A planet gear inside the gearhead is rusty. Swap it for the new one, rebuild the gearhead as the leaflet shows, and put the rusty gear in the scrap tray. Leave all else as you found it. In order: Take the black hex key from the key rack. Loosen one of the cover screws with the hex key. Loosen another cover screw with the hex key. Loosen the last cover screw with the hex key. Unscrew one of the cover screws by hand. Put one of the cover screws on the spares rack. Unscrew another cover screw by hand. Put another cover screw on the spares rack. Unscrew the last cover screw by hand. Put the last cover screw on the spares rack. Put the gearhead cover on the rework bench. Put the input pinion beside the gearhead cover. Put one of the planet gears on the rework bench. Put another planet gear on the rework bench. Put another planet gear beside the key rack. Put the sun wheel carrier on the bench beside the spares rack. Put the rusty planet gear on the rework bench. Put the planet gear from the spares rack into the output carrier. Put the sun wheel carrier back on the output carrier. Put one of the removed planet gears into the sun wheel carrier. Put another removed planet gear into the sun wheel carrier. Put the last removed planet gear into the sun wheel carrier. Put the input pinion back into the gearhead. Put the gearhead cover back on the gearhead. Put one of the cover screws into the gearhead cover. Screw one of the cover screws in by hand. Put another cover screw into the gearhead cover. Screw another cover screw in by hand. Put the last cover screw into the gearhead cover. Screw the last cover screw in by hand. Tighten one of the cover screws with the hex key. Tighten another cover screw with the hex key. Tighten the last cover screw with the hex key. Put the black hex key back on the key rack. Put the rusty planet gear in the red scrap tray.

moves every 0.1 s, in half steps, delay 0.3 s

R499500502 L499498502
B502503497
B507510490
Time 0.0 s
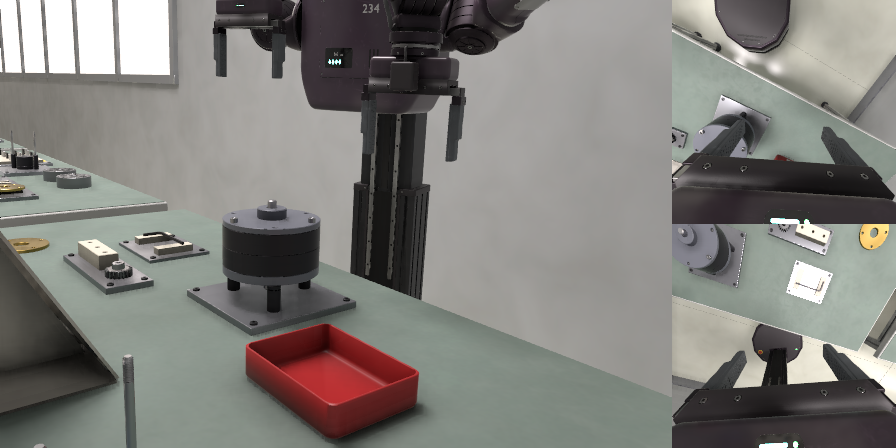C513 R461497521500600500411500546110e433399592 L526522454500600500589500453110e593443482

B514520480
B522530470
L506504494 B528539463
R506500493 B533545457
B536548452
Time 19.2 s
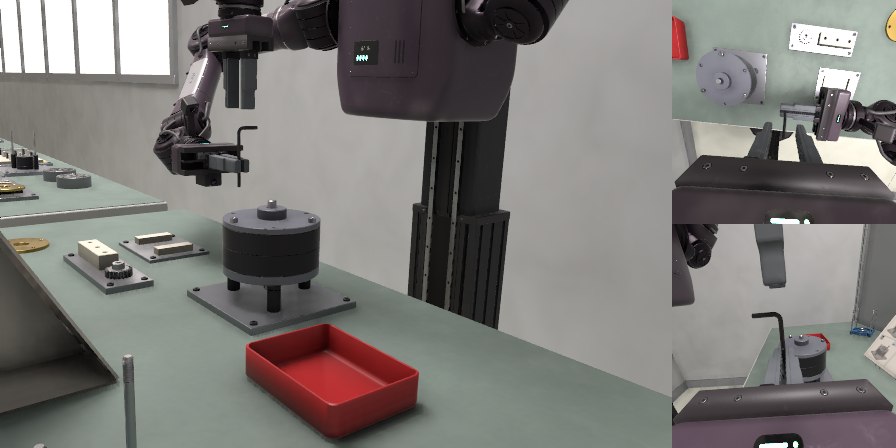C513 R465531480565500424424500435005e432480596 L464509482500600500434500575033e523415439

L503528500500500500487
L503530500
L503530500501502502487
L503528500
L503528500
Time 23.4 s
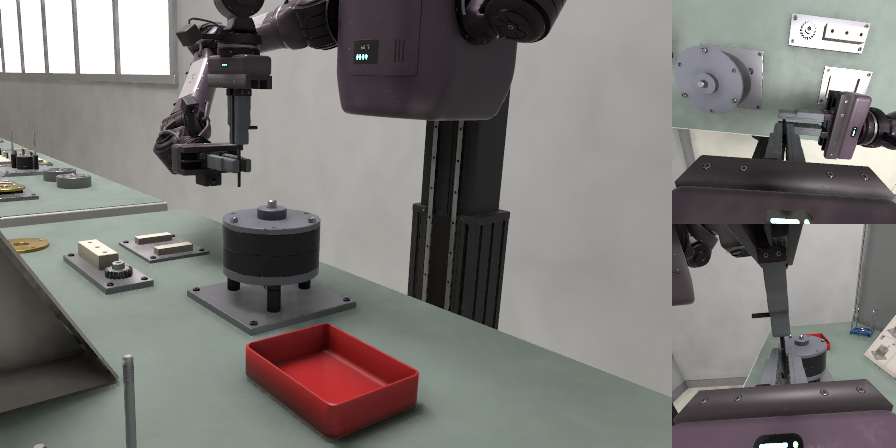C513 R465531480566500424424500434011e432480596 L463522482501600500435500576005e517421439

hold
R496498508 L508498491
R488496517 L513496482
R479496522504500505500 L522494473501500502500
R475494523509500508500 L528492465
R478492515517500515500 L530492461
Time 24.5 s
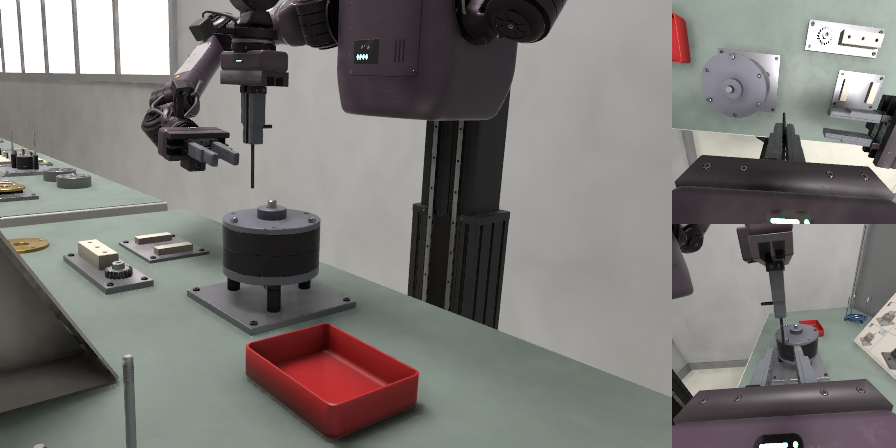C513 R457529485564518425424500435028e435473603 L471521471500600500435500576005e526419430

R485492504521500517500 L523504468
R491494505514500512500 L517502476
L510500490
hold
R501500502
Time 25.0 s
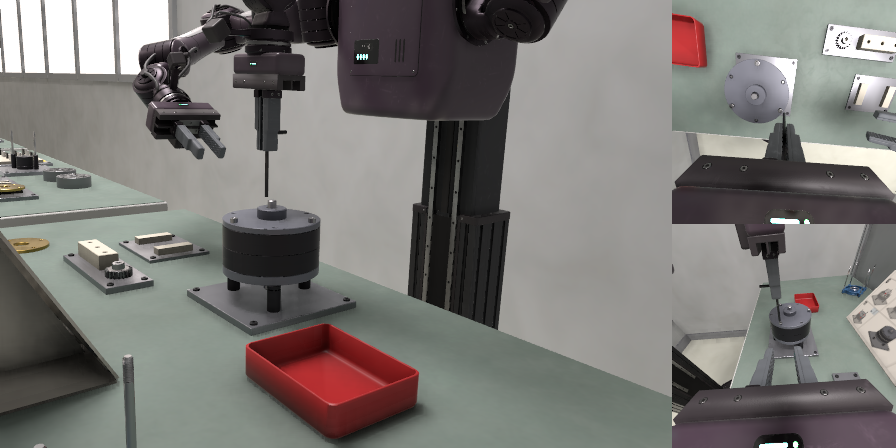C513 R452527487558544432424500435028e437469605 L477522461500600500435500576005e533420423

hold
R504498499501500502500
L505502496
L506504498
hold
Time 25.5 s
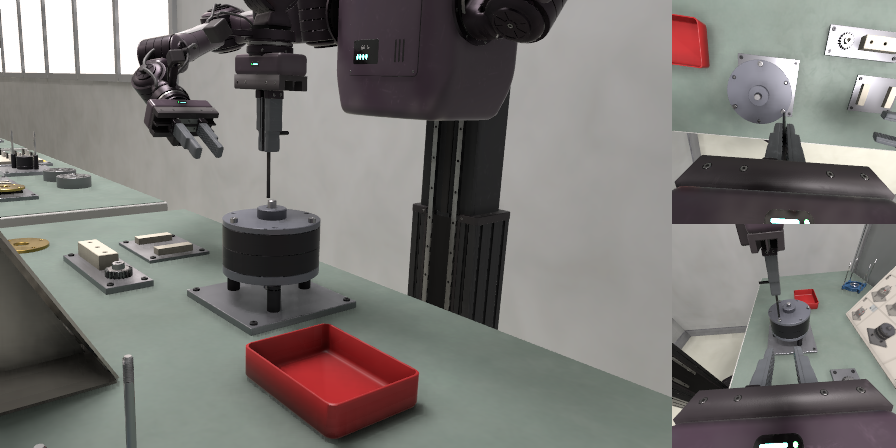C513 R451527488557546433424500435028e437469605 L477522460500600500435500576005e534420422

L503500500
hold
hold
hold
hold
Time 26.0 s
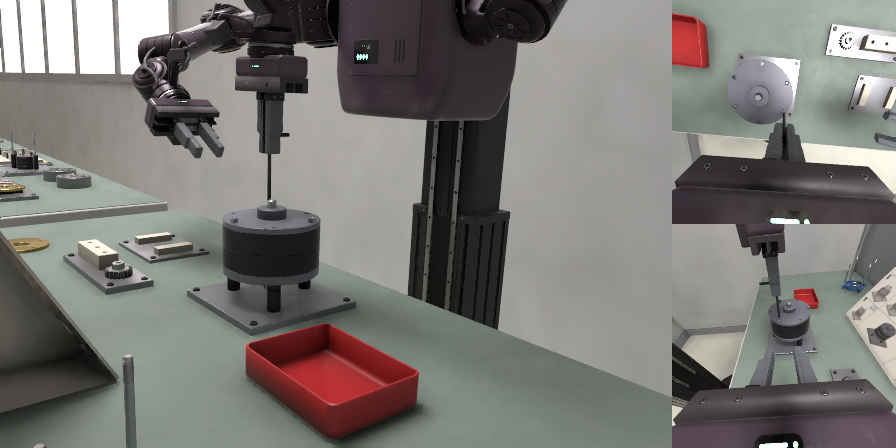C513 R451527487557547433424500435028e437469605 L477523460500600500435500576005e534420422

hold
hold
hold
hold
L504498499
hold
L503496500e502494506
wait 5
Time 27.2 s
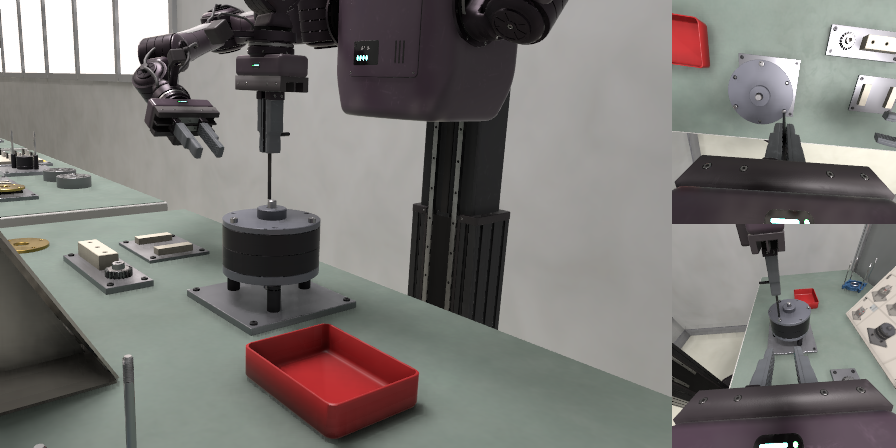C513 R451527487557547433424500435028e437469605 L478523460500600500435500576005e535419423

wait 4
L504500499
L504502499
hold
L503502500
L503502500
L503502500
L503502500
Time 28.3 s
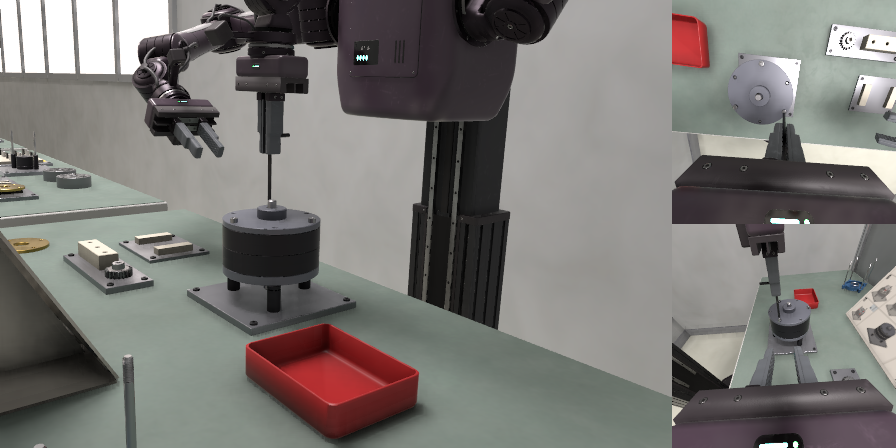C513 R451527487557547433424500435028e437469605 L478523460500600500435500576005e535419423

hold
L503502500
hold
L504502499
L504502499
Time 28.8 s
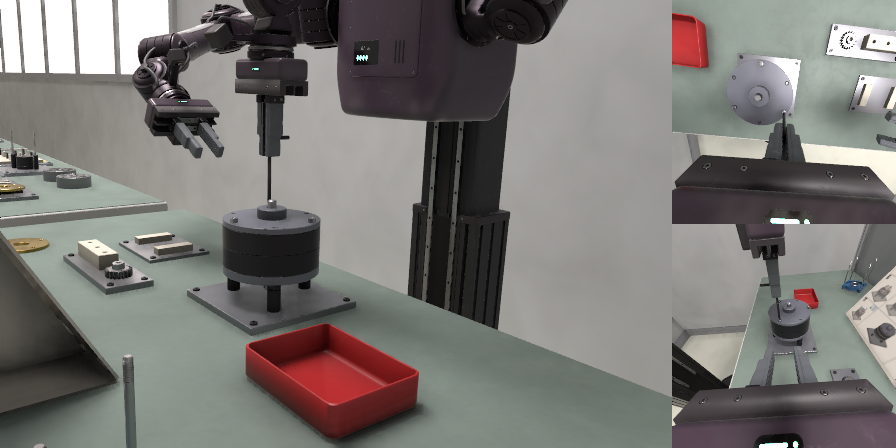C513 R451527487557547433424500435028e437469605 L477524460500600500435500576005e534420423

L503502500
L503502500
L503502500
L504502499
L504502499
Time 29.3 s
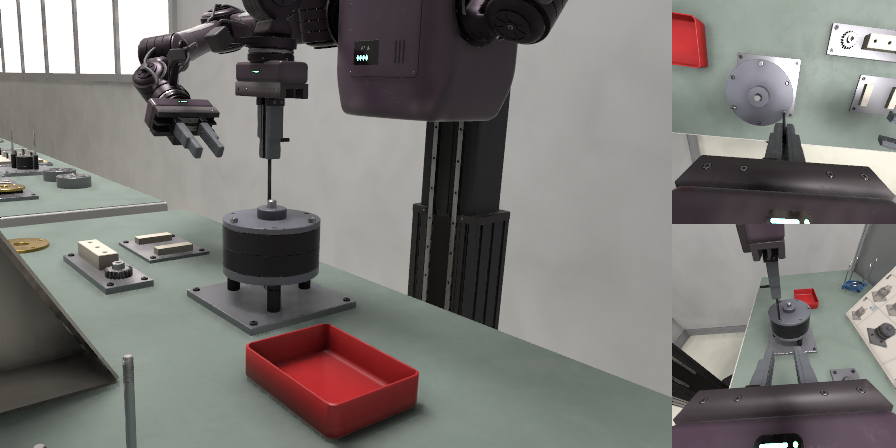C513 R451527487557547433424500435028e437469605 L477525460500600500435500576005e534420422

L503502500
L503502500
L503502500
hold
hold
hold
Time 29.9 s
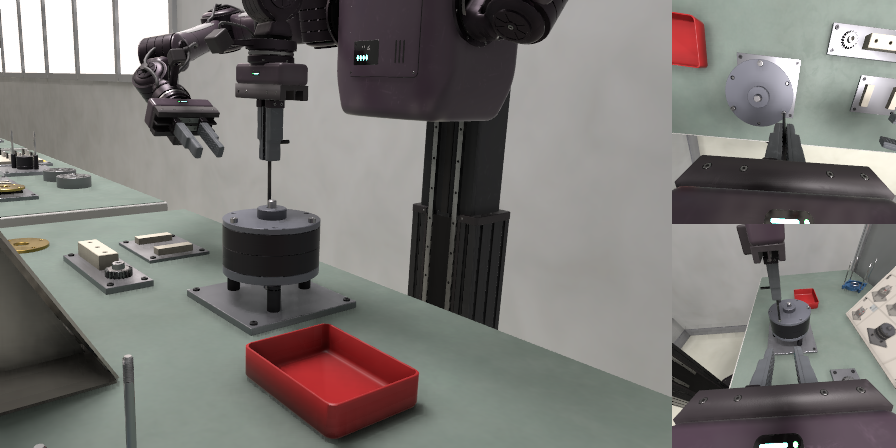C513 R451527487557547433424500435028e437469605 L478526460500600500435500576005e533421422

L503502500
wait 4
L503498500
hold
hold
R503498500
hold
L503500500
L503502500
L503504500
hold
hold
hold
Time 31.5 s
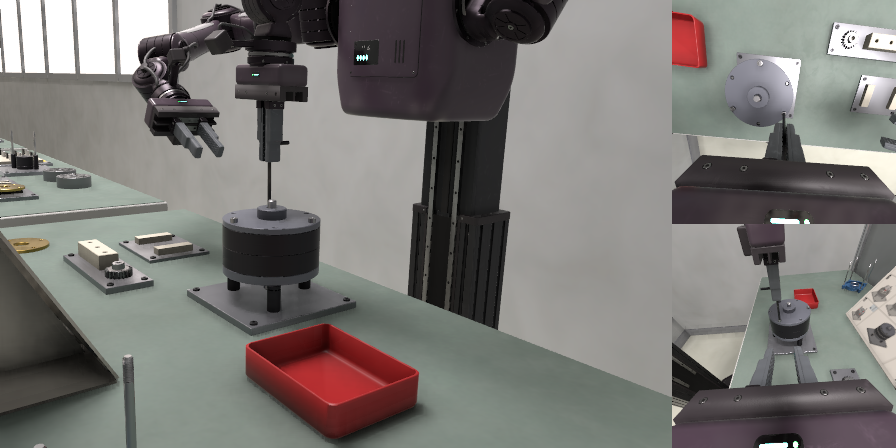C513 R451527487557547433424500435028e437469605 L477526460500600500435500576005e533421422

L502502499
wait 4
L504504499
hold
L504502499
hold
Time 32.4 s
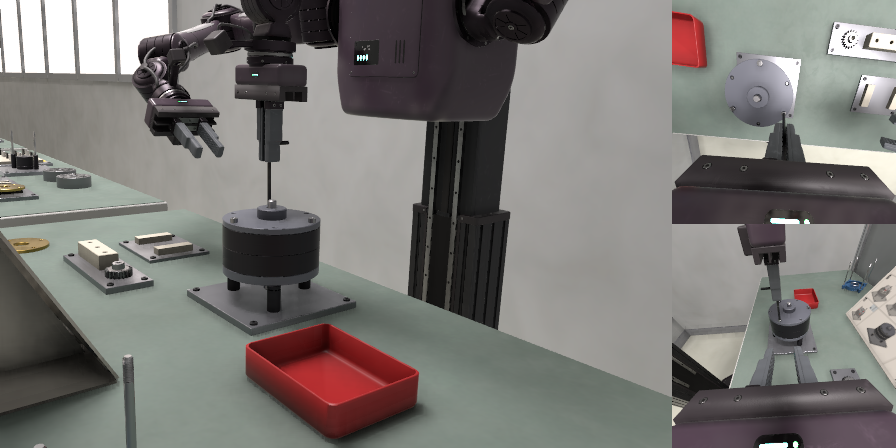C513 R451527487557547433424500435028e437469605 L477526460500600500435500576005e533421422

L504502502
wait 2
L504502499
hold
L503504500
hold
L503502500
hold
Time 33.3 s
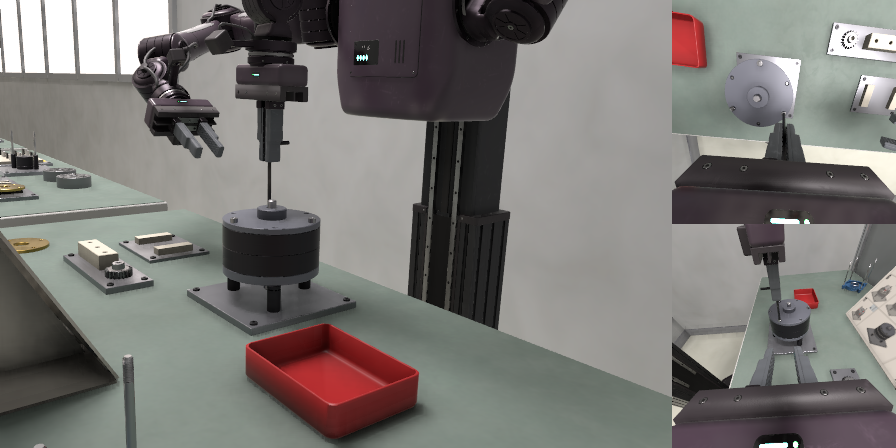C513 R451527487557547433424500435028e437469605 L477526460500600500435500576005e533421422

hold
hold
hold
hold
L504504499
hold
L504502499
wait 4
L503504500
hold
L503502500
hold
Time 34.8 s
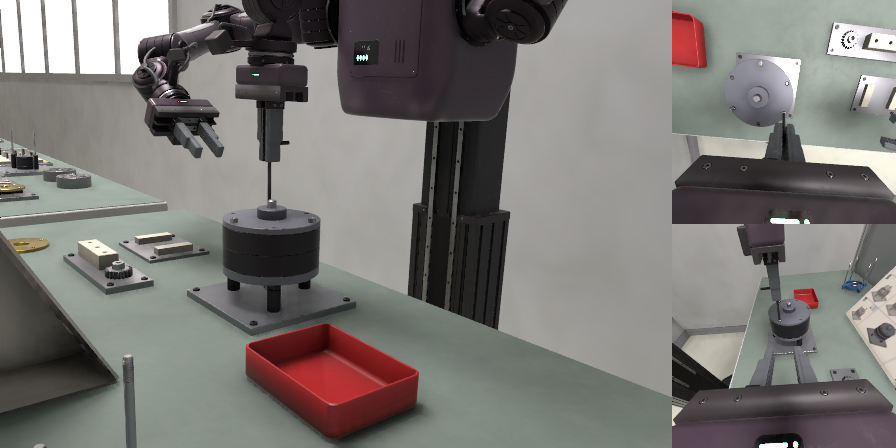C513 R451527487557547433424500435028e437469605 L477526460500600500435500576005e533421422

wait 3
L503498500
L502496499502500499500
L504494499503500500500
L504492499503500500500
L504492499
L503494500
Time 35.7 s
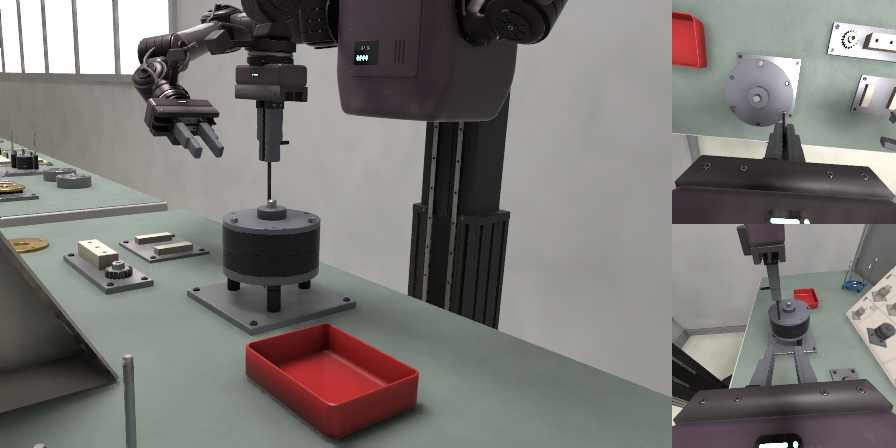C513 R451527487557547433424500435028e437469605 L477526460501600501435500576005e533421422

hold
hold
hold
hold
hold
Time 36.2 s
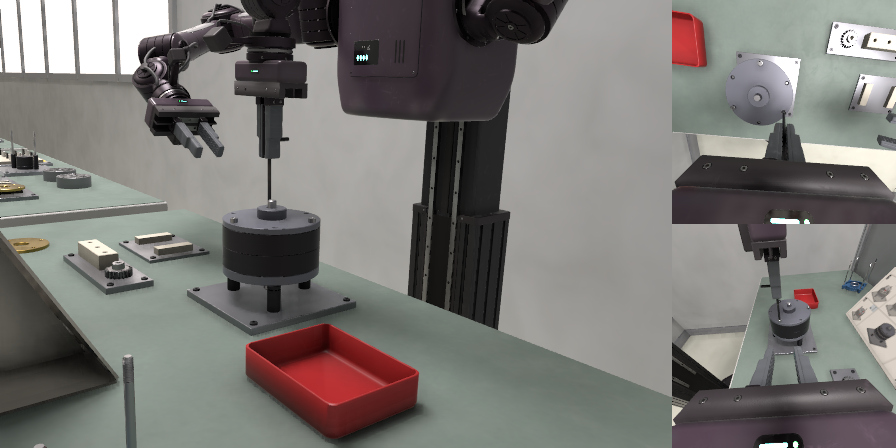C513 R451527487557547433424500435028e437469605 L477525460501600502435499576005e534421422

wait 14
L504502499
L504504499
L503504500
L503504500
hold
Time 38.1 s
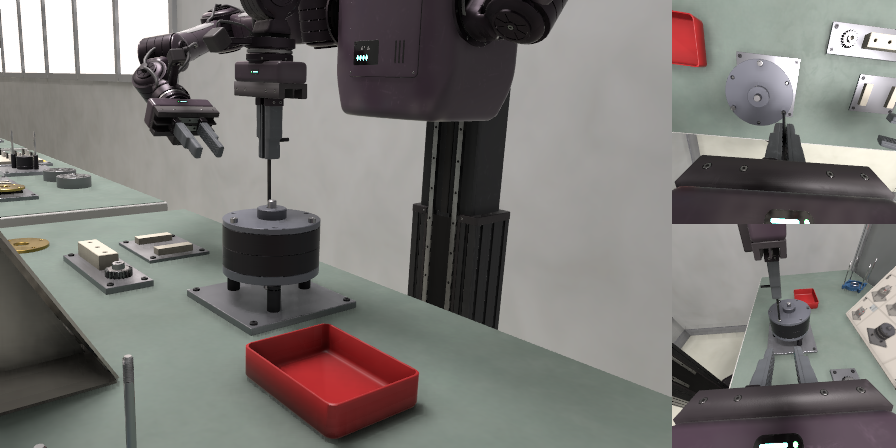C513 R451527487557547433424500435028e437469605 L477525460501600502435499576005e534421422

hold
L503502500
hold
L503502500
hold
hold
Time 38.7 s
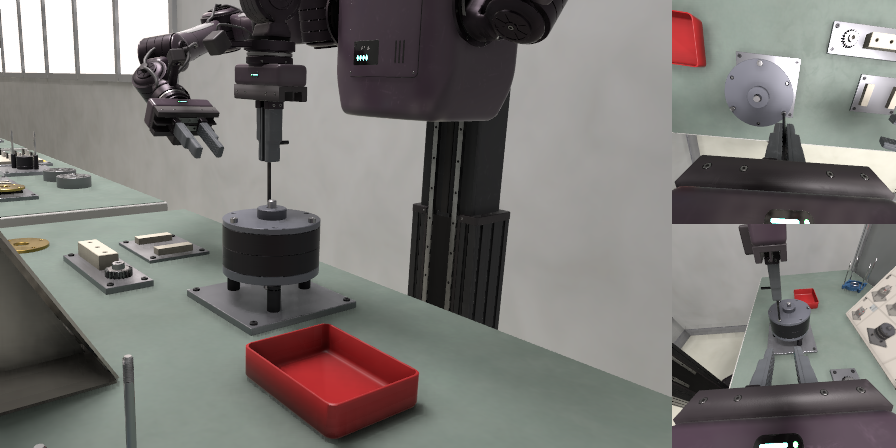C513 R451527487557547433424500435028e437469605 L477526460501600502435499576005e534421422

L503498500
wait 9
L504500499
L504502499
L503504500
hold
L503504500500496500500
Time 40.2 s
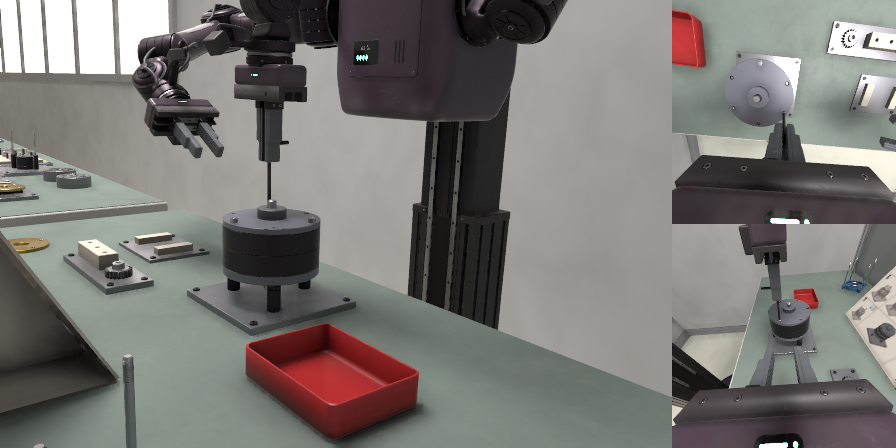C513 R451527487557547433424500435028e437469605 L477526460501600502435499576005e534421422

L503504500500490500500
L503504500500486500500
L503502500500484500500
L504502499501484502500
L504502499501484502500
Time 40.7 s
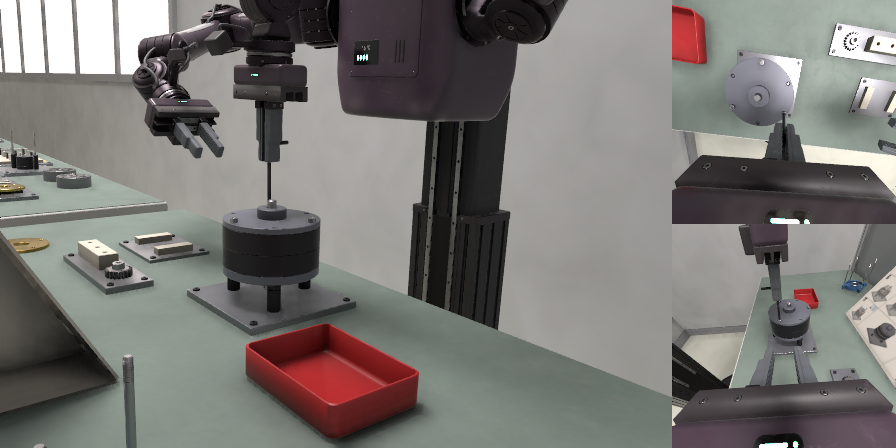C513 R451527487557547433424500435028e437469605 L477526460501600501431500573005e533422422

L503504500500482500500
L503504500500482500500
L503502500500484500500
L503502500500484500500
L503504500500484500500
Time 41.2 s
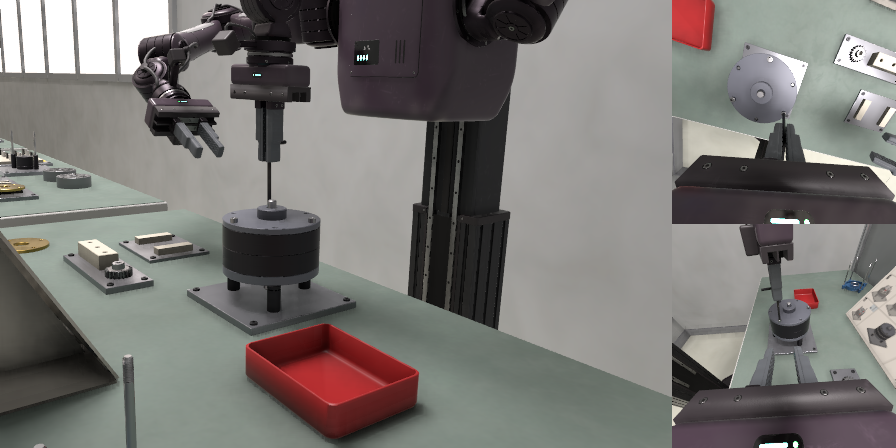C513 R451527487557547433424500435028e437469605 L477526460500600502421499561005e533423420

L503498500500504500500
hold
hold
hold
hold
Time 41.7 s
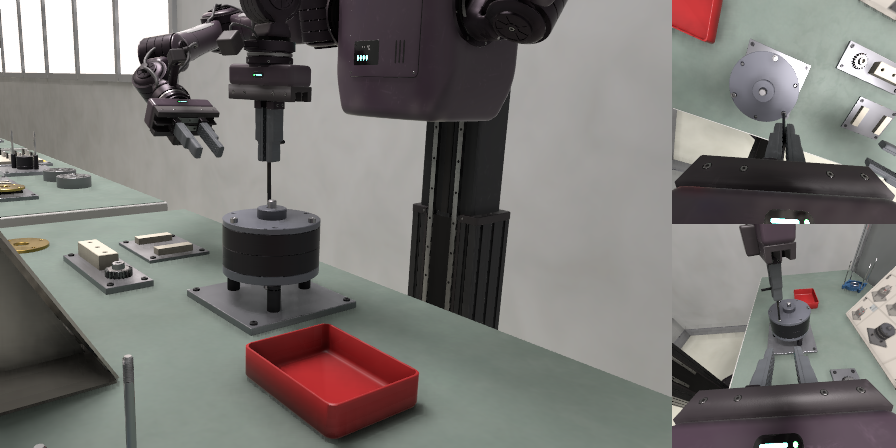C513 R451527487557547433424500435028e437469605 L477526460501600501417500556005e533424420

L503500500
L503502500
L503504500
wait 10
L504504499
L504506499
hold
L503506500500496500500
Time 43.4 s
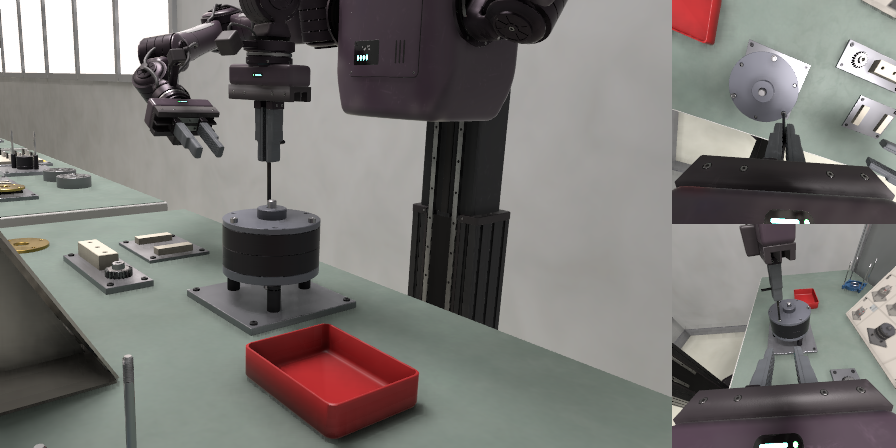C513 R451527487557547433424500435028e437469605 L477526460501600501418500557005e533424420

L503508500500484500500
L504508499501472502500
L504506499501466502500
L504506499500464500500
L504508499500464500500
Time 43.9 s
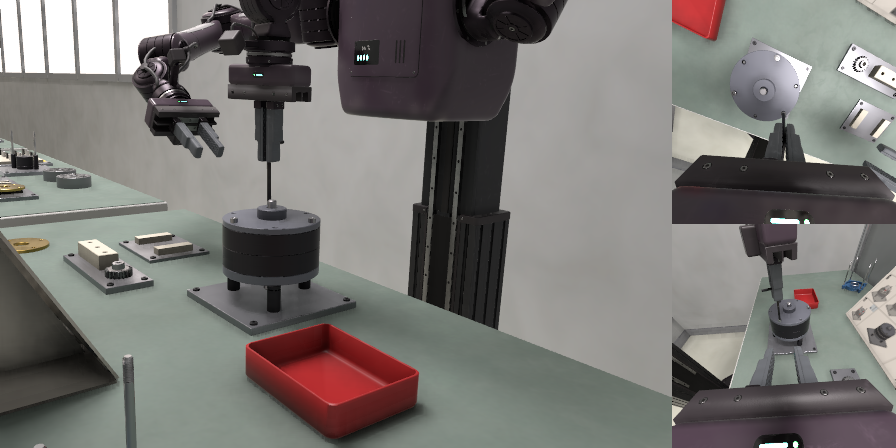C513 R451527487557547433424500435028e437469605 L477526460500600501413500550005e533424420

L504508499501464502500
L504506499501464502500
L503506500500464500500
L503506500500464500500
L504508499501464502500
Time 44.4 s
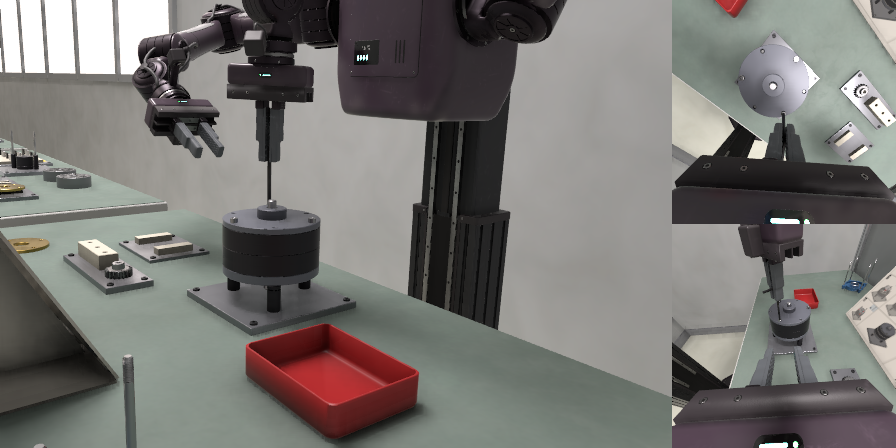C513 R451527487557547433424500435028e437469605 L477526460499600501402499519005e533427418

L503506498501466502500
L503506498500466500500
L503508498500464500500
L505508496501464502500
L505506496501464502500
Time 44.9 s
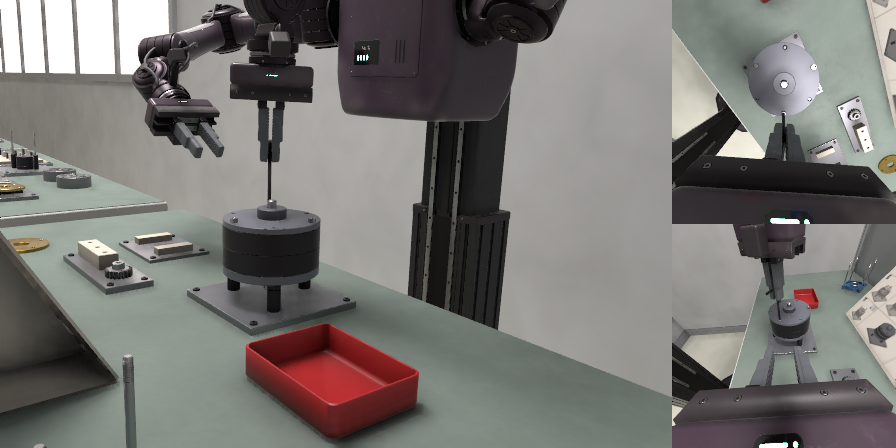C513 R451527487557547433424500435028e437469605 L477526460498600501401498489005e533429416

L503506498500464500500
L503508498500464500500
L503508498500464500500
L504508499498464501500
L504506499498464501500
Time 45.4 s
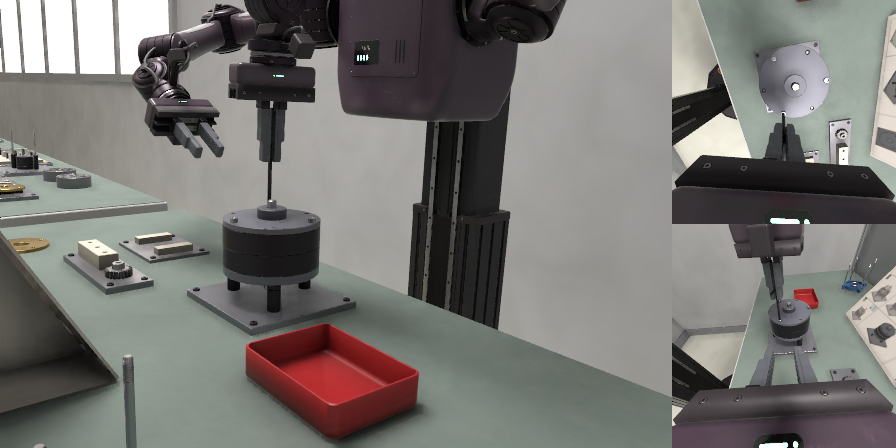C513 R451527487557547433424500435028e437469605 L478526460498600501411499454005e533432414

L504506499500464500500
L502508499500464500500
L502508499500466500500
L504506499501466502500
L506506498501464502500
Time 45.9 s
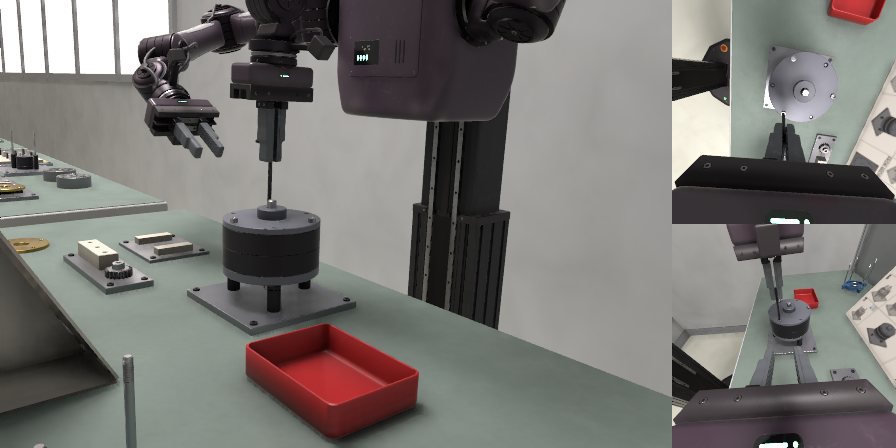C513 R451527487557547433424500435028e437469605 L478526460498600500431499428005e533434413

L503508498500464500500
L503508498500464500500
L504508499498464501500
L504506499498464501500
L504506499500464500500
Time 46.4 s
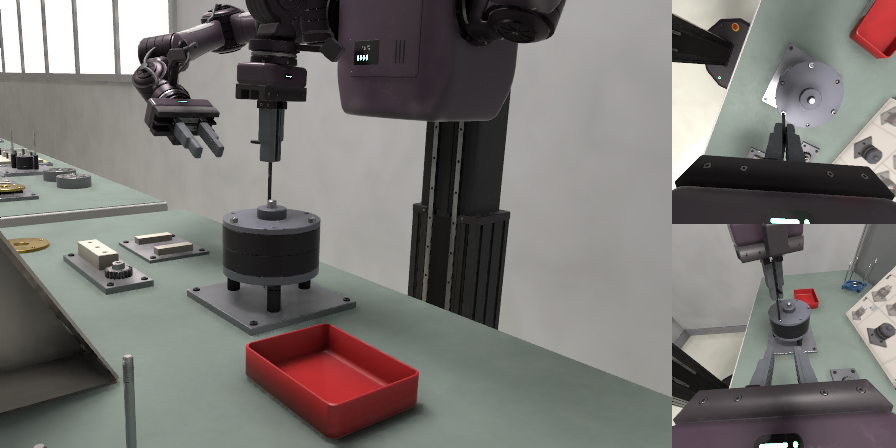C513 R451527487557547433424500435028e437469605 L478526460498600500458499409005e532436412

L504508499500464500500
L504506499500468500500
L504498499
L506496498500500500500
L506496498500508500500
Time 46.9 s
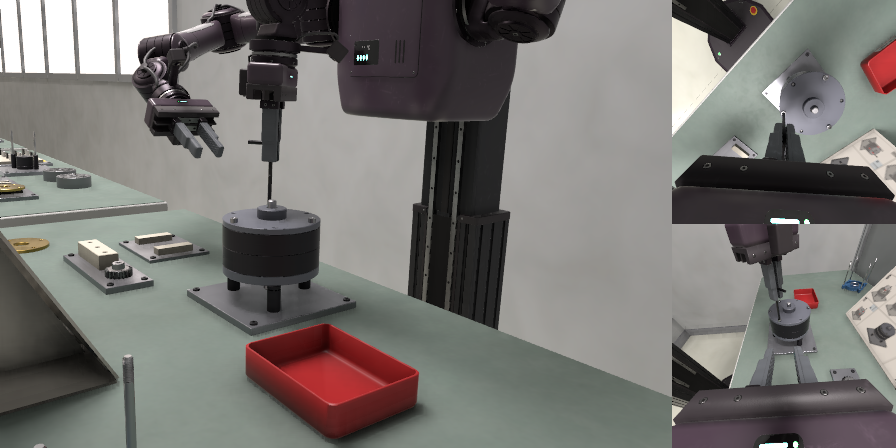C513 R451527487557547433424500435028e437469605 L478526460497600499490498400005e532438412

L506496501498508501500
L506494501
L503494500499502498500
L503494500
L503494500
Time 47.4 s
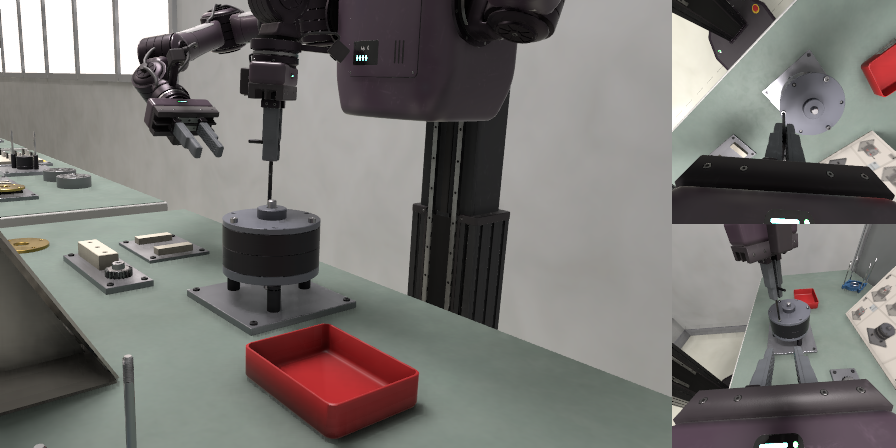C513 R451527487557547433424500435028e437469605 L478525460497600499490498401005e532438411

hold
hold
hold
hold
hold
L502498499500500497500e497494505
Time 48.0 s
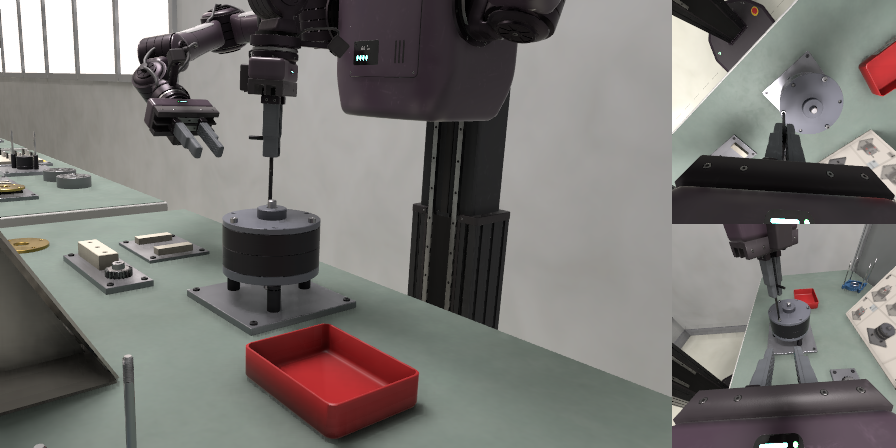C513 R451527487557547433424500435028e437469605 L478524460498600498489498401005e532438412

hold
L502498499502520499500e499490506
L503500500500556500500
L503500500500582500500
L503498500500590500500e503484507
L503498500498588501500
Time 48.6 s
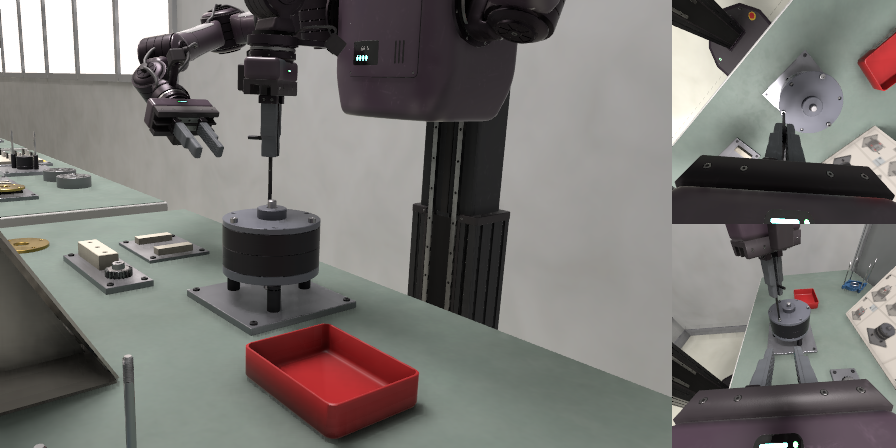C513 R451527487557547433424500435028e437469605 L478524460499600499477499403005e532436413

L504500502498588501500
L503498500500588500500
L504498499500590500500e503482507
L502498499500590500500
L503500500500590500500
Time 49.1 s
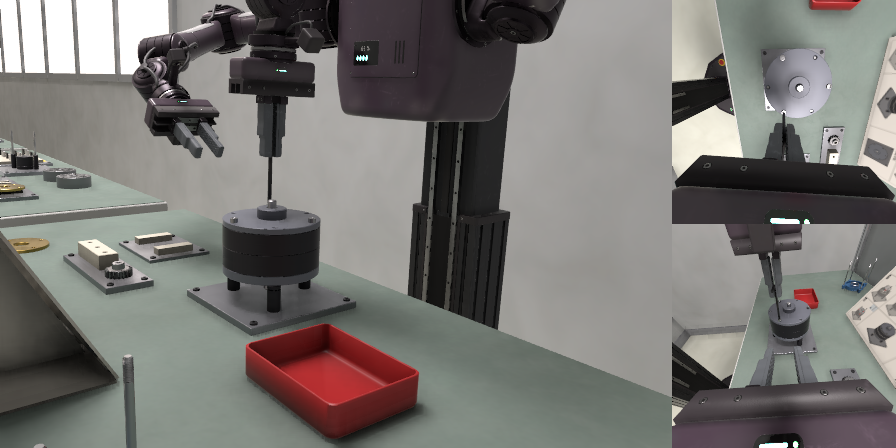C513 R451527487557547433424500435028e437469605 L478524460498600499417498445005e533432414

L503500500500590500500e503484510
L504498499498588501500
L506498501500588503500
L504500502500590500500e502482512
L503498500500590500500
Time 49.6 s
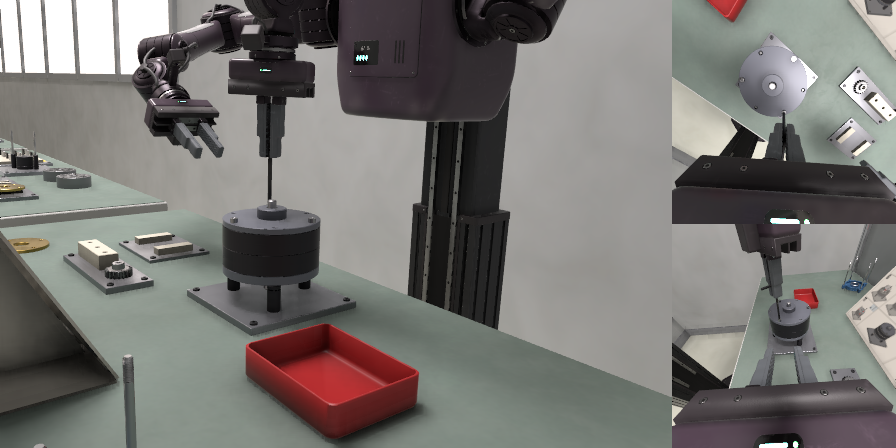C513 R451527487557547433424500435028e437469605 L478524460499600501404499527005e534427417

L502498499500588500500
L503498500500588500500
L504500499500590500500e499480518
L503500500500590500500
L503498500500590500500
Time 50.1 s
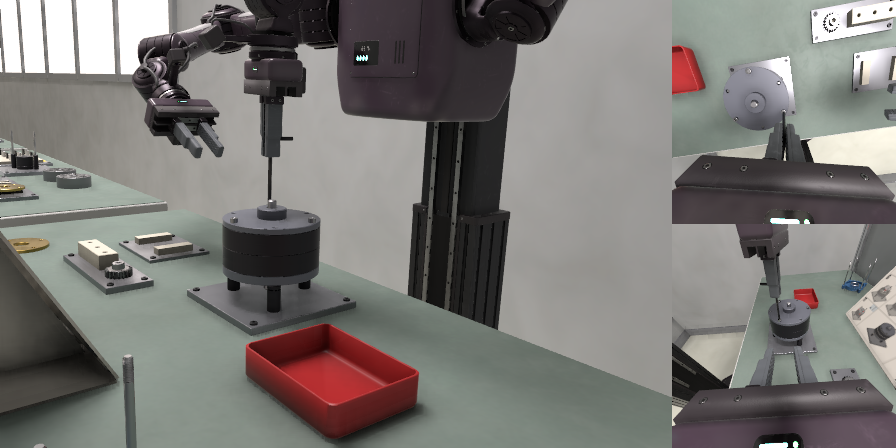C513 R451527487557547433424500435028e437469605 L478524460499600501457499590005e535423420

L503498500500590500500
L504498499501588502500e501480520
L503498498501588502500
L506498501498590501500
L506500501498590501500
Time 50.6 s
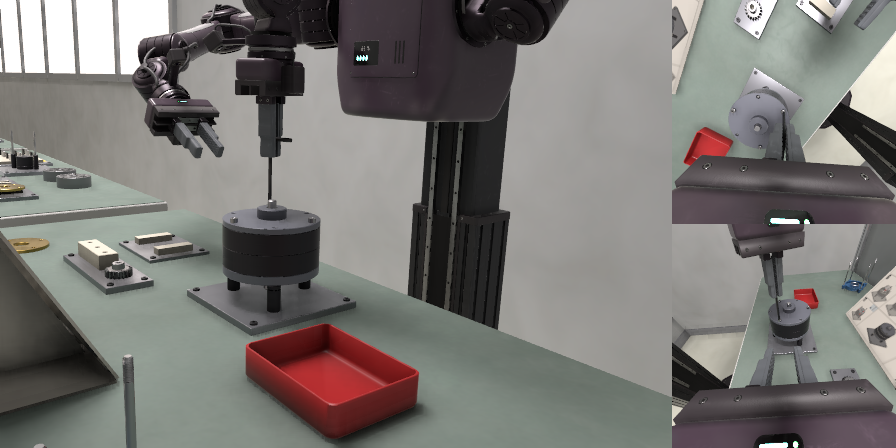C513 R451527487557547433424500435028e437469605 L478524460501600501540499592005e535418424

L502500499500590500500
L502498499500588500500
L502498499500588500500e498480530
L504500499500568500500
L503498500500534500500
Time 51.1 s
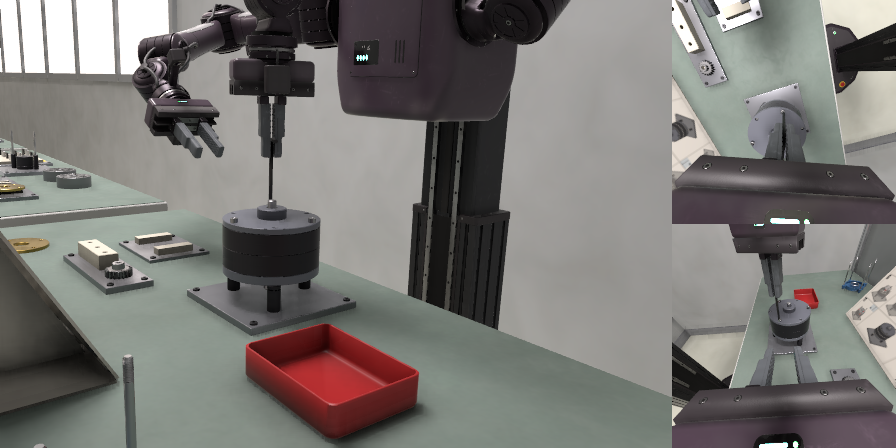C513 R451527487557547433424500435028e437469605 L478524460501600500598499522005e535413430

hold
hold
hold
hold
hold
hold
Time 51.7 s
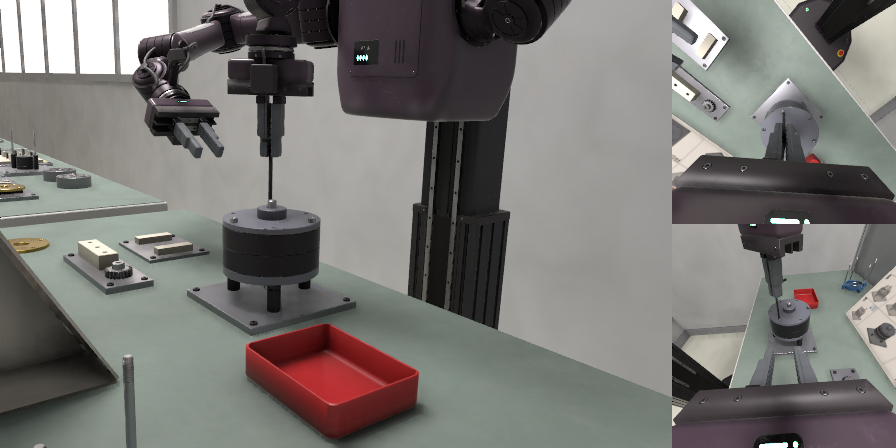C513 R451527487557547433424500435028e437469605 L478524460501600500598499482005e535409434

hold
hold
L501498502
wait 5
L503500498
hold
hold
hold
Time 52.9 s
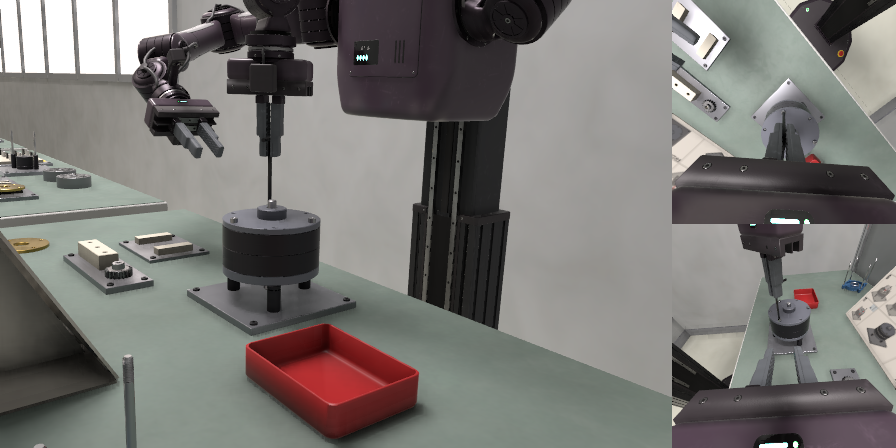C513 R451527487557547433424500435028e437469605 L478524460501600500598499482005e535409434

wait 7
L503500500
L503504500
hold
L503504498
L504504499
L504504499
hold
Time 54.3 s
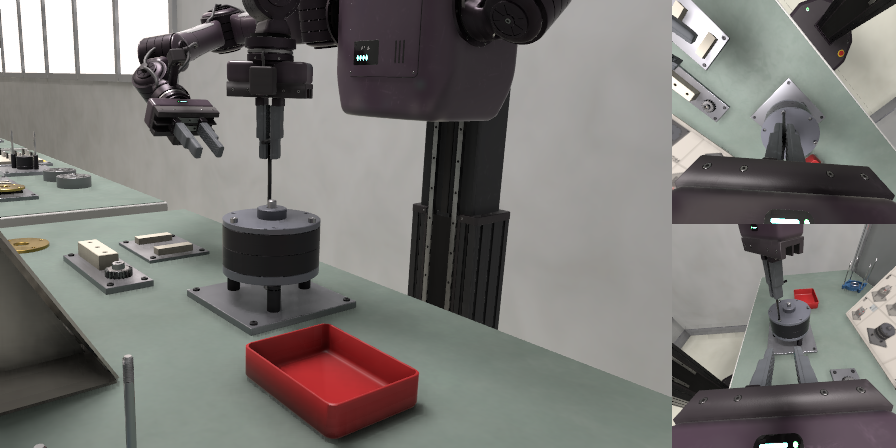C513 R451527487557547433424500435028e437469605 L478525460501600500598499482005e535410434

hold
hold
hold
hold
L503498500
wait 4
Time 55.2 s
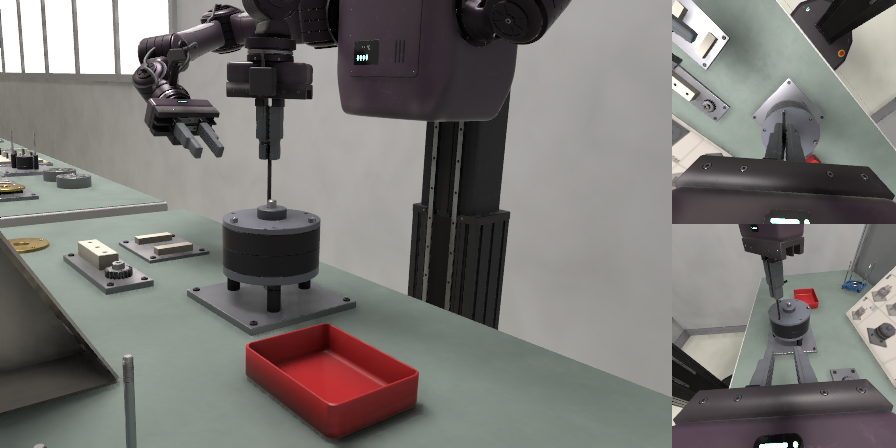C513 R451527487557547433424500435028e437469605 L478525460501600500598499482005e535410434

L503500500
L503502500
L503504500
hold
L504504499501496502500
L504502499501490502500
L503502500500486500500
L503502500500484500500
L503504500500484500500
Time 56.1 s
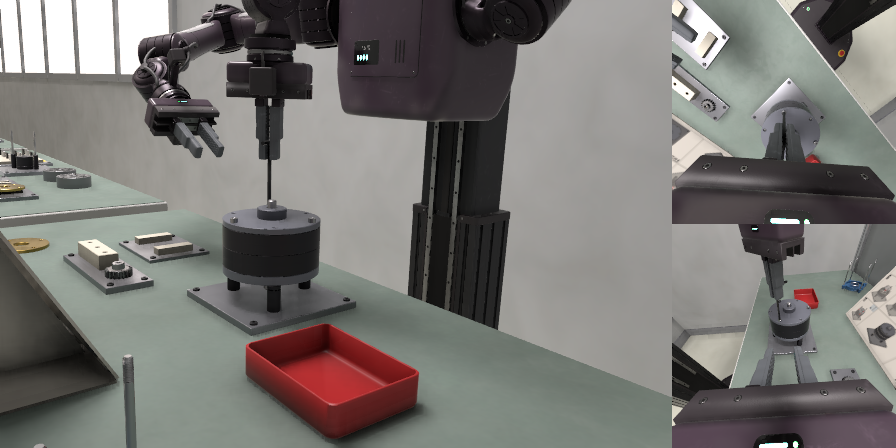C513 R451527487557547433424500435028e437469605 L477525460501600500599499483005e535410434

L503502500500484500500
L503502500500484500500
L504502499501484502500
L504502499501484502500
L503502500500482500500
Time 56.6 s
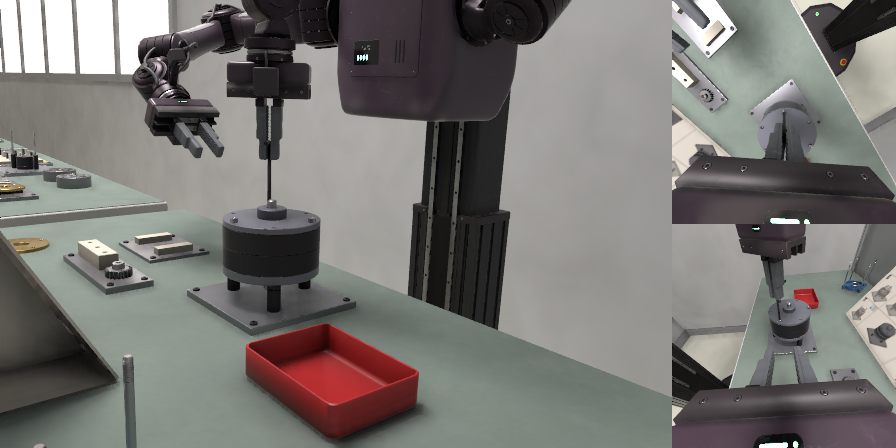C513 R451527487557547433424500435028e437469605 L477525460501600499600499498005e534411433

L503504500500482500500
L503502500500484500500
L503502500500484500500
L504502499501484502500
L504502499501484502500
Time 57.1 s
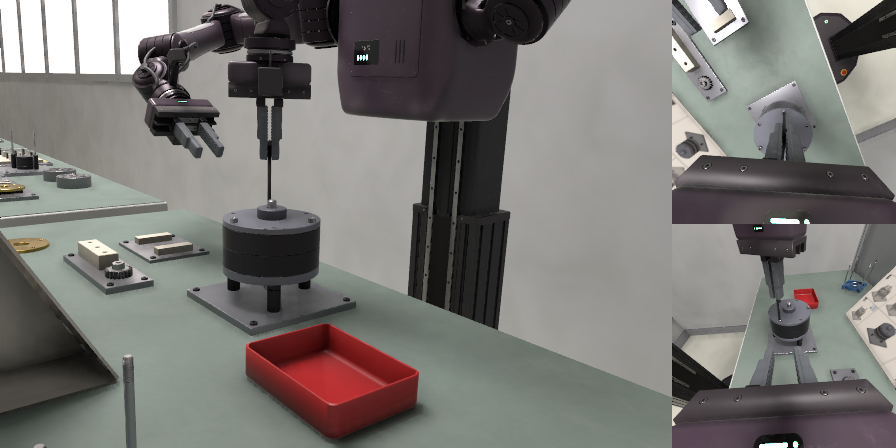C513 R451527487557547433424500435028e437469605 L477525460501600500599499513005e534412432

L503504500500484500500
L503502500500484500500
L503502500500484500500
L504502499501484502500
L504504499501484502500
